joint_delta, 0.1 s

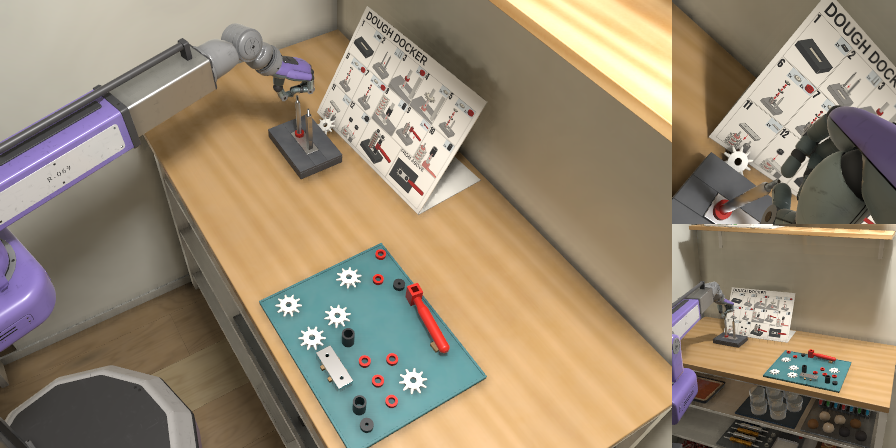R joints 0 92 172 -14 -55 18, 821 -29 156, 3 -5 -100, 96 -26 5, 0, tips 17 35 104, 19 56 104, 7 36 86, -9 31 78, -18 32 70. Torso joints 708. Base. Camera 29 -940 1172, 45 44 -78, 70 -71 0

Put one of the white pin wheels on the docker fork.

R500500500500500500501t500504500i501496499m500500500r500500499l500500501
